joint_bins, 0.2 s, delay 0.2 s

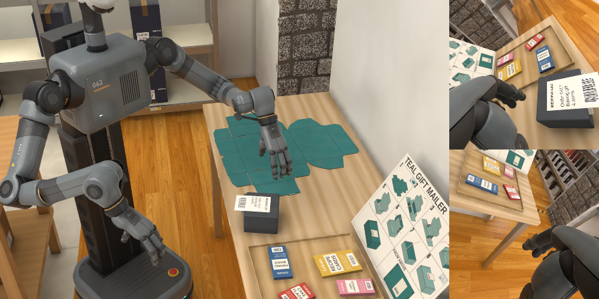R joints 15 43 -11 117 43 -83 13, 556 -257 975, -8 -2 -100, 94 34 -8, 96, tips 17 -13 122, 29 106 123, 6 107 125, -18 107 121. L joints 15 45 -12 117 44 -82 13, 556 269 971, -9 4 -100, -94 33 10, 96, tips 17 13 122, 29 -106 123, 6 -107 125, -18 -107 121. Torso joints 699. Base. Camera 1472 -805 2021, -59 56 -57, 70 71 -3

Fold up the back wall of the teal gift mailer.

128 128 128 128 128 128 128 255 128 128 128 128 128 128 128 128 128 128 128 128 128 128 128 128 128 128 128 255 128 128 128 128 128 128 128 128 128 128 128 128 128 123 128 149
